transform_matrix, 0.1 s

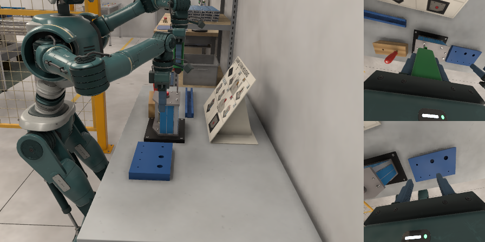R 409 -229 1003, 0 0 -100, 0 -100 0, 60. L 454 41 1102, 0 0 -100, -3 -100 0, 42. Base. Camera 474 -1288 1390, 0 92 -39, 100 1 4
right matrix: 1.000 0.000 0.000 0.409 0.000 -1.000 -0.003 -0.229 0.000 0.003 -1.000 1.003; gripper: 0.060
left matrix: 1.000 -0.028 0.005 0.454 -0.028 -1.000 0.000 0.041 0.005 -0.001 -1.000 1.102; gripper: 0.042
base: 0.000 0.000 0.000

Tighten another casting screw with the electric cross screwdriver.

right matrix: 1.000 0.000 -0.001 0.409 0.000 -1.000 -0.003 -0.229 -0.001 0.003 -1.000 1.002
left matrix: 0.999 -0.033 0.001 0.454 -0.033 -0.999 0.002 0.041 0.001 -0.002 -1.000 1.098; gripper: 0.032
